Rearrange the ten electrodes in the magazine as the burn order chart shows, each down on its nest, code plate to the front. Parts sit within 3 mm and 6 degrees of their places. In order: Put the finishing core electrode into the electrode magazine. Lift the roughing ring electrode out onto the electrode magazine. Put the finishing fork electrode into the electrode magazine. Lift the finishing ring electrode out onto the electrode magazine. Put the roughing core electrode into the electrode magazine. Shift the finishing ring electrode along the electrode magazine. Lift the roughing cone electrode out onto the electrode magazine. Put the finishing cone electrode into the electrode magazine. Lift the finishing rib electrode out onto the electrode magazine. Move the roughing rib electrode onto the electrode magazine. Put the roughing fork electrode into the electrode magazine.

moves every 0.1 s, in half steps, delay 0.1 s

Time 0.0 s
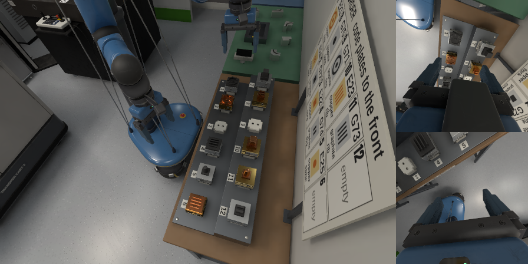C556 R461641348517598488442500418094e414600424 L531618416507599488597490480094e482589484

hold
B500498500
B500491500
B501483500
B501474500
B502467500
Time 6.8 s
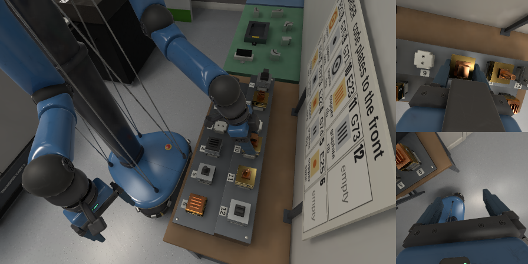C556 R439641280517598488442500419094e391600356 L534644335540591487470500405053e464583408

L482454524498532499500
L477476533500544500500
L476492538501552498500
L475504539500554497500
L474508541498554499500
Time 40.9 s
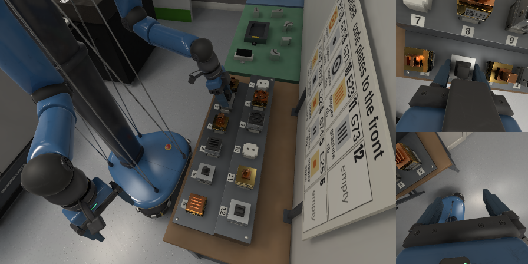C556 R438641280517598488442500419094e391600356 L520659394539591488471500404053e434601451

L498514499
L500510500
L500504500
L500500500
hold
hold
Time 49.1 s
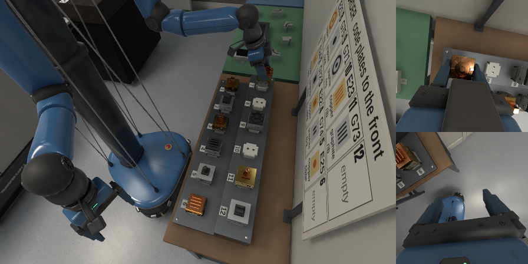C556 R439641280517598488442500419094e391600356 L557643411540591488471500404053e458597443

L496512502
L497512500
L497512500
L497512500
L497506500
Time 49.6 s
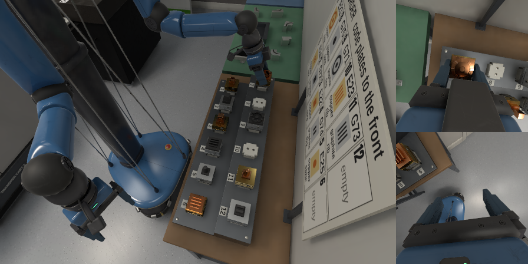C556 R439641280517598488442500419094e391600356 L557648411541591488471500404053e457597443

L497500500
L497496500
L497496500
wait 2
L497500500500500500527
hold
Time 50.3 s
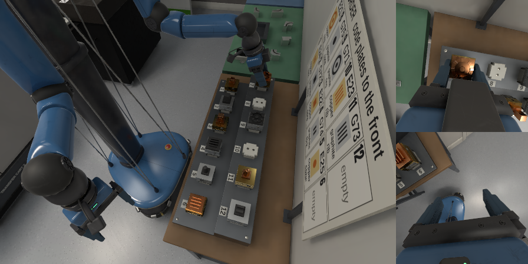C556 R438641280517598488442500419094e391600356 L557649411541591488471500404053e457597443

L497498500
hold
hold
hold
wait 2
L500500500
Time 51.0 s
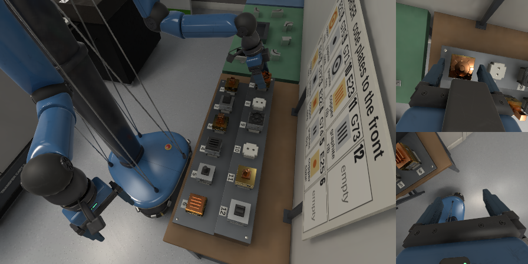C556 R438641280517598488442500419094e391600356 L556649411541591488471500404080e457597443

hold
L503500500
hold
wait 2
R503500503499492502486 L496492502
R506500505499480502500 L489480504
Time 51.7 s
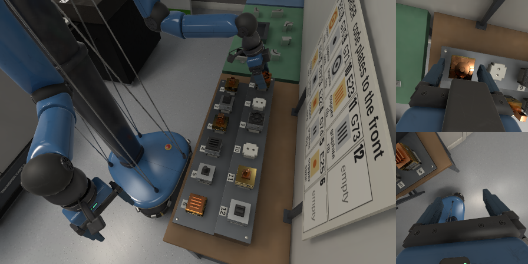C556 R438641280517598488442500419094e391600356 L557649411541591488471500404080e457597443

R514500509499462504500 L478466510
R522502514498444506500 L466454519
R528502516495432506500 L449452530
R530502517495422506500 L436454542
R531502519496418505500 L428460552
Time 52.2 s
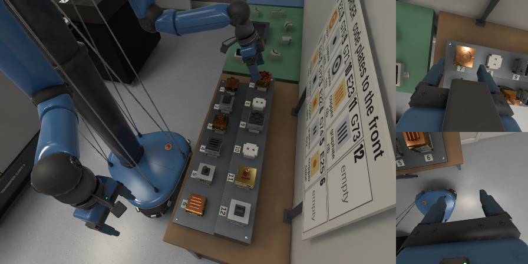C556 R443641283517598492480496402080e392600354 L549639415541590488471500404080e450599446

R531502519495418503500 L425468555
R531502519496420502500 L424476556
R531502519496420502500 L425480558
R531502519496418499500 L433486551
R531502519497418497500 L447494541
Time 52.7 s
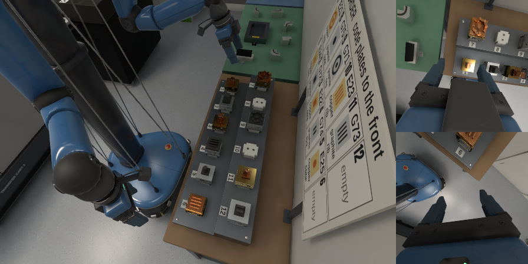C556 R453642289516599501562491422080e395601349 L527630431541590488471500404080e426600453

R531502519497418497500 L466504529
R531502519495418496500 L483510514
R533502517495420493500 L496508505
R533502517496420492500
R531502519496418492500 L500500500
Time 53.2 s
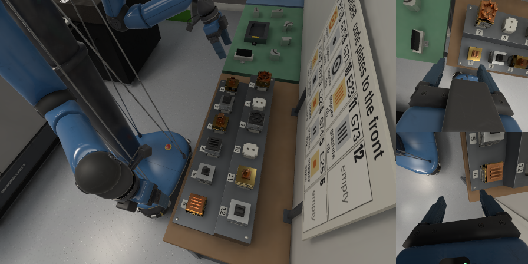C556 R462643294516598510598485489080e399600345 L520631436541590488471500404080e420600453

R531502519498418490500
R531502519496420489500
R531502519496420486500
R531502519497420485500
R530502517497420485500
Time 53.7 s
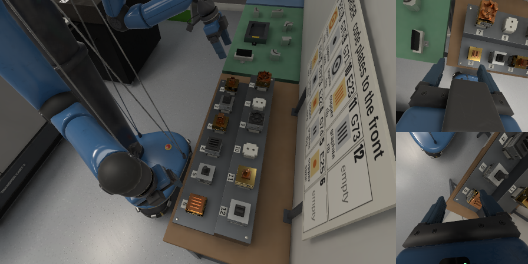C556 R470644299515597517581478555080e403600342 L520631436541591488471500404080e420600453

R531502519496420483500
R531502519497420482500
R531500519498420480500
R531500519497422479500
R531502519497422479500
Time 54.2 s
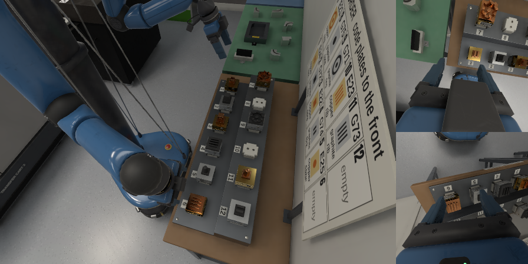C556 R478644304514595526515472595080e409599339 L520631436541591488471500404080e420600453

R531502519497422476500
R530502517498422475500
R531502519498422475500
R531504519498424472500
R531506519498426472500
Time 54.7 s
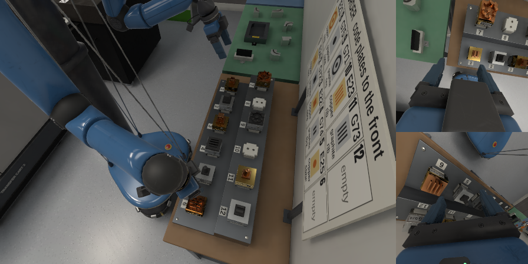C556 R488645310513593535435482573080e416597335 L520631436541591488471500404080e420600453

R529508519499432473500
R524510515499442476500
R517514511499460483500
R509512508499480492500
R502508504500492497500
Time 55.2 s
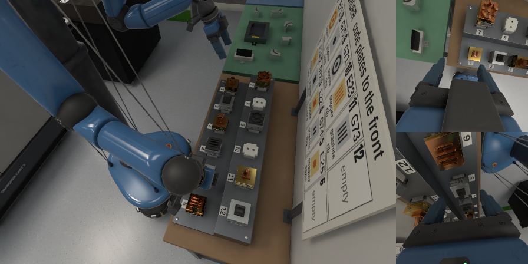C556 R494648314512591540405498532080e420595334 L520631436541591488471500404080e420600453

R500502500
hold
hold
R500512506
R504526511
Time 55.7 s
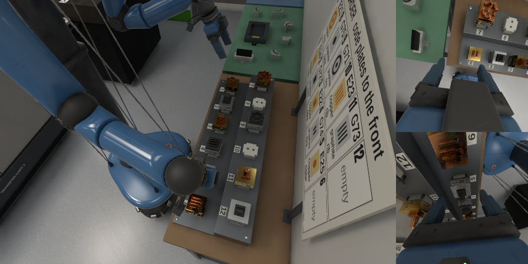C556 R495649314512591541404500528080e421595334 L520631436541591488471500404080e420600453

R506544521
R508554525
R506546521
R503528513498500499460
R502514507498500499460
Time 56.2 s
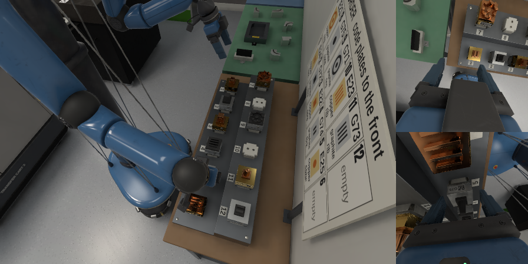C556 R496661319512591541404499529080e421595335 L520631436541591488471500404080e420600453

R500504503500500500460
R500500500
hold
R500500500500500500460
R500498500500500500460
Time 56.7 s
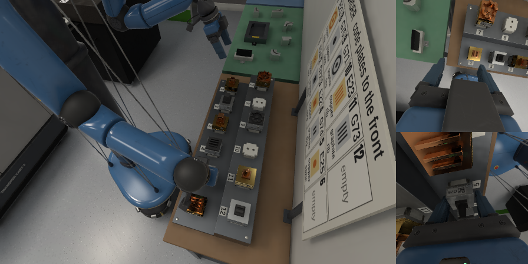C556 R497662320512591540404500529053e421595335 L520631436541591488471500404080e420600453

R499498502500500500490
R499498502500500500490
R499498502500500500490
hold
L499500502
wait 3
R500488500
R500474500
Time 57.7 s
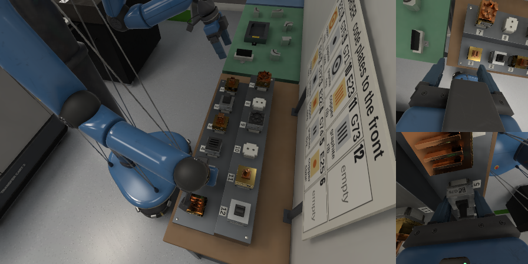C556 R497662320512591540404500529053e421595336 L520631436541591488471500404080e420600453

R500448503500502500500
R505428507501504498500
R516412519501512498500
R525410532500522500500
R540424549500532500500
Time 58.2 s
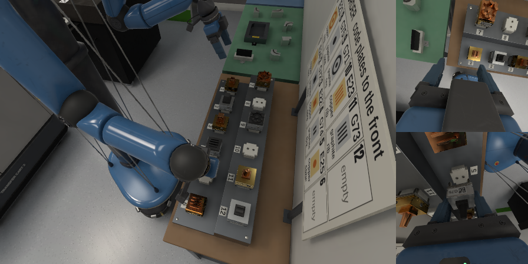C556 R498647322514591540406500533053e420596337 L520631436541591488471500404080e420600453

R552440565502542501500
R560456571503548500500
R565470575501552498500
R565480578501554498500
R565484578501554498500
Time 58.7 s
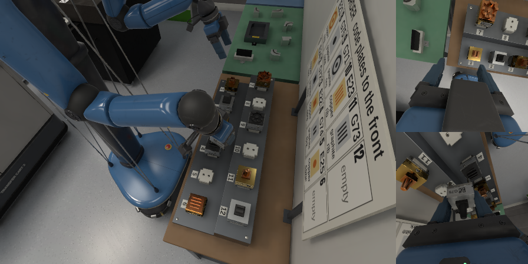C556 R512633339528591531427500568053e421596343 L520631436541591488471500404080e420600453

R563486577498554499500
R563488577498554499500
R565488578501554498500
R564488580501554498500
R562492578500556500500
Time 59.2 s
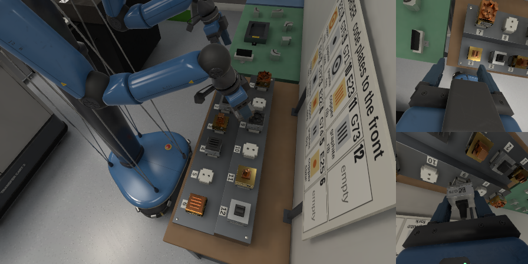C556 R530630361540591513470500595053e428594352 L520631436541591488471500404080e420600453

R562500576500554500500
R557514572500552497500
R550530565500546497500
R535544548500532500500
R521550528500520500500
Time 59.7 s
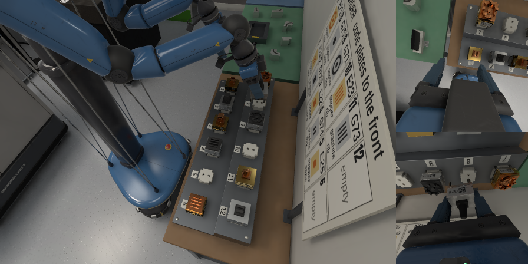C556 R547634383541591491522500598053e447582367 L520631436541591488471500404080e420600453

R509542511500510500500
R503526500
R500510497
R497502497
hold
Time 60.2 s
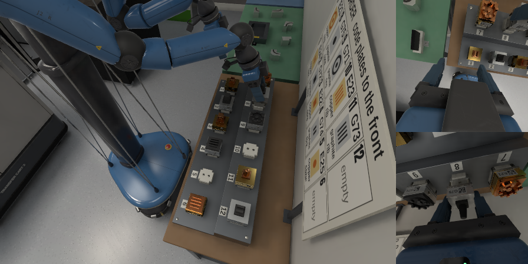C556 R549643386540591488528500596053e450579369 L520631436541591488471500404080e420600453

hold
R500504500
R500512500
R498516499
R497516500
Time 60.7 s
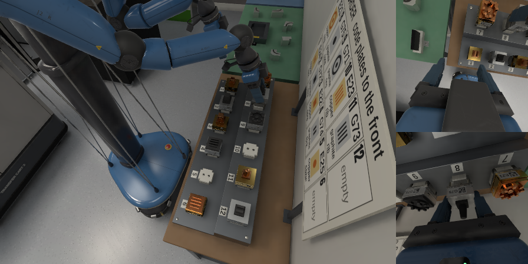C556 R549645386540591488528500596053e450579369 L520631436541591488471500404080e420600453

R497516500
R497516500500500500500
R497512500
R497506500
hold
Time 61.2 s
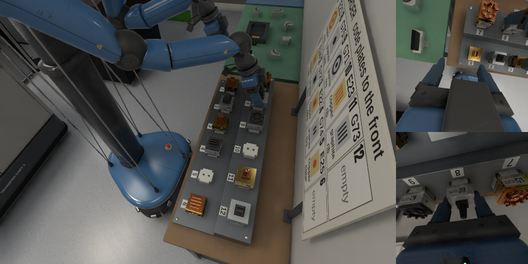C556 R549649385541590488529500596053e451579369 L520631436541591488471500404080e420600453

hold
hold
R497502500499500502527
hold
R497500500500500500500
hold
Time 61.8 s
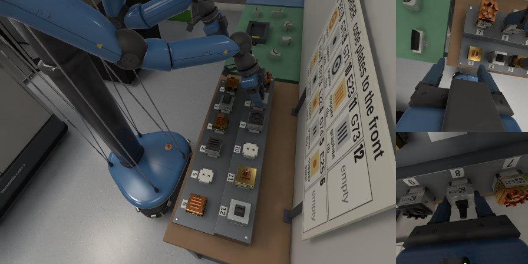C556 R549649385541591488529500596061e451578369 L520631436541591488471500404080e420600453

hold
R500500500
hold
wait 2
R499488502
R494474500
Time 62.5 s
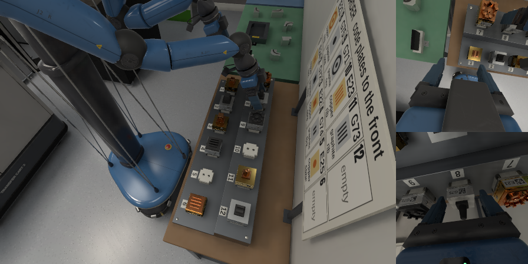C556 R549649385541591488529500596080e451579369 L520631436541591488471500404080e420600453

R487452497500496500500
R481434489500492500500
R476428469500482500500
R473434448499470502500
R472452427500458503500
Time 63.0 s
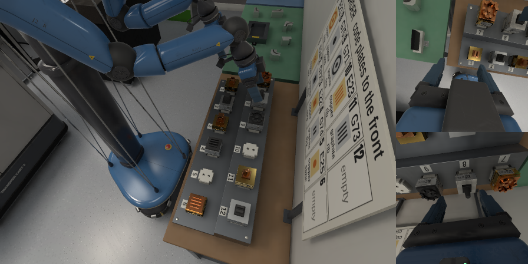C556 R544633381542590492518500598080e444585365 L520631436541591488471500404080e420600453

R472470412502450501500
R475488403500446500500
R476500401499446502500
R476506401499446502500
R475508403500444500500
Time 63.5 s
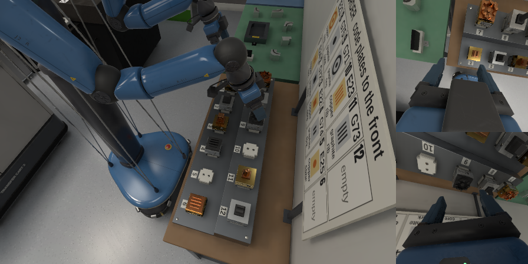C556 R537628356540591512470500596080e436591352 L520631436541591488471500404080e420600453

R476508401500444500500
R476506401499446502500
R474508400499446502500
R474508400499446502500
R473510402499446502500
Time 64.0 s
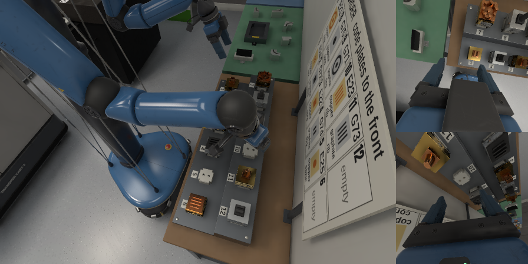C556 R531631328528591531426500568080e438588337 L520631436541591488471500404080e420600453

R473510404498448499500
R479512419498456499500
R483514439499464502500
R490516463499476502500
R494514482497488500500
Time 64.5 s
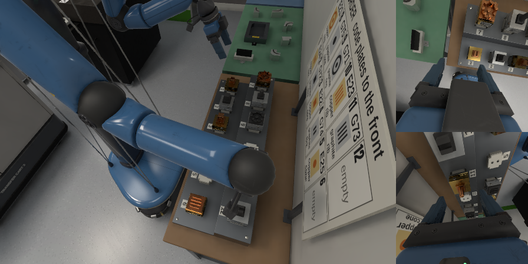C556 R525634307513591539405500532080e447579323 L520631436541591488471500404080e420600453

R497508495
hold
hold
hold
R502512504
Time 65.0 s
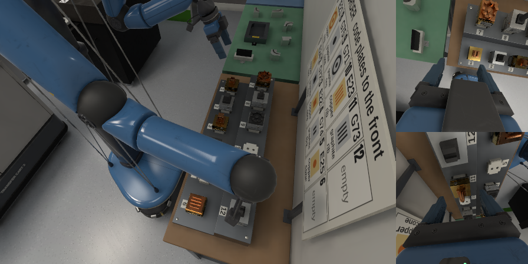C556 R524636305512591539404500529080e448577321 L520631436541591488471500404080e420600453

R504526511
R507544519
R508554525
R506544521
R504528511500500500460
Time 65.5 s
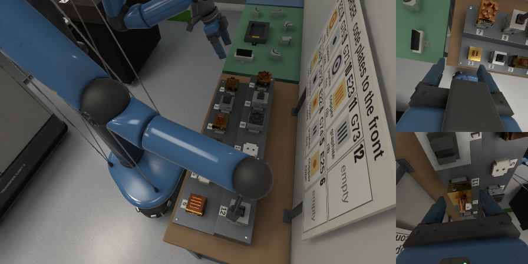C556 R526647310511591539404500529080e449576323 L520631436541591488471500404080e420600453

R502514507501500498460
R500504503501500498460
R500502500500500500460
R500500500500500500460
R500500500500500500490
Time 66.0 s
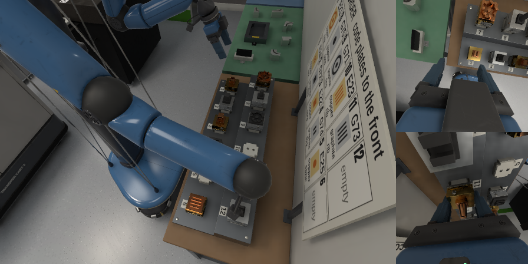C556 R526649311512591540404500529053e450576323 L520631436541591488471500404080e420600453

R500500500499500502490
R500500500500500500490
hold
hold
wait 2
R500488500
